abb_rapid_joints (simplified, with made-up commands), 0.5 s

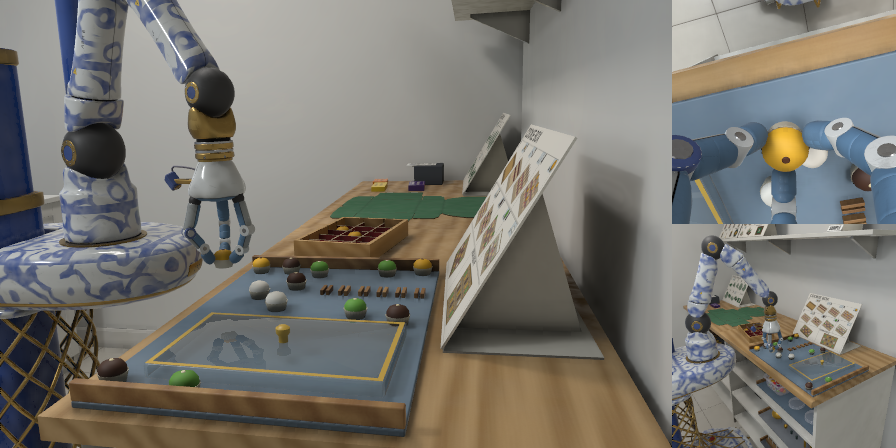R joints 24 12 -2 129 1 38 -71, 363 -147 86, 1 0 -100, 71 71 0, 28, tips 0 -21 146, 20 11 147, -19 11 147. Torso joints 505. Base. Camera 729 -1019 307, -20 96 -19, 98 19 -4
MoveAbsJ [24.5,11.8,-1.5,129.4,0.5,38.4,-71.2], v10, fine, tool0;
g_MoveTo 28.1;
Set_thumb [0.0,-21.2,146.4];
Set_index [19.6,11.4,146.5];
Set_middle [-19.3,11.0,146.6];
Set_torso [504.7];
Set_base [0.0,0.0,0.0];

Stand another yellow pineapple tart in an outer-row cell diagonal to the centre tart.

MoveAbsJ [11.8,9.2,4.6,130.8,-0.8,39.8,-52.4], v300, fine, tool0;
g_MoveTo 13.2;
Set_thumb [0.0,-15.5,144.2];
Set_index [11.5,6.9,143.2];
Set_middle [-11.1,6.6,143.2];
Set_base [0.1,-0.3,0.0];
